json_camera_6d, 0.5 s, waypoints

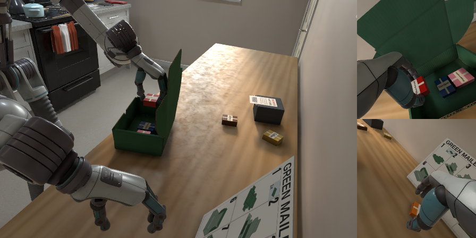R -107 219 545, 1 84 54, 100 -5 7, 78, tips 21 9 153, 30 107 155, 5 107 155. L -102 -83 986, -4 85 52, -98 -12 13, 45, tips 21 -23 153, 29 -88 154, 5 -88 154. Base. Camera 1416, 7 -85 -52
{"right": {"position": [-0.107, 0.219, 0.545], "rotation": [-0.089, -0.535, 0.840, 0.996, -0.052, 0.072], "gripper": 0.078, "thumb": [0.021, 0.009, 0.153], "index": [0.030, 0.107, 0.155], "middle": [0.005, 0.107, 0.155]}, "left": {"position": [-0.102, -0.083, 0.986], "rotation": [-0.177, 0.504, -0.846, -0.984, -0.124, 0.132], "gripper": 0.045, "thumb": [0.021, -0.023, 0.153], "index": [0.029, -0.088, 0.154], "middle": [0.005, -0.088, 0.154]}, "base": [0.000, 0.000, 0.000]}

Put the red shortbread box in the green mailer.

{"right": {"position": [-0.079, 0.284, 0.532], "rotation": [-0.094, -0.527, 0.845, 0.996, -0.054, 0.077], "gripper": 0.079, "thumb": [0.021, 0.009, 0.153], "index": [0.030, 0.107, 0.155], "middle": [0.005, 0.108, 0.155]}, "left": {"position": [-0.107, -0.017, 1.014], "rotation": [-0.181, 0.498, -0.848, -0.983, -0.121, 0.138], "gripper": 0.030, "thumb": [0.022, -0.038, 0.151], "index": [0.029, -0.078, 0.152], "middle": [0.006, -0.083, 0.152]}, "base": [0.000, 0.000, 0.000]}
